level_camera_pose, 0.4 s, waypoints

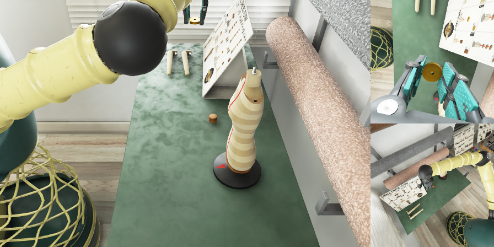R 31 375 922, 0 100 1, 99 0 -16, 34. Base. Camera 698, 0 66 75, 100 -1 0
R508594481500600501599500484034 B500500500

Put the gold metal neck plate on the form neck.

R521580444500600500600500492024
